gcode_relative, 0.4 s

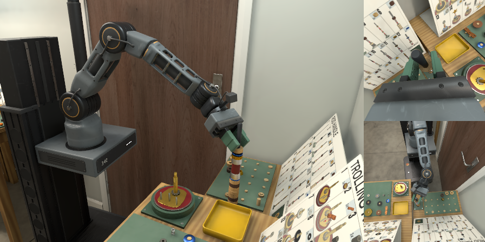R 678 -72 242, 70 -46 -56, -55 -84 0, 30. Base. Camera 761 -742 567, -33 87 -37, 93 36 1

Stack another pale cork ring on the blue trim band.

G91 G1 X-0.1 Y0.7 Z-1.8 A0.0 B0.0 C0.0 S45.3
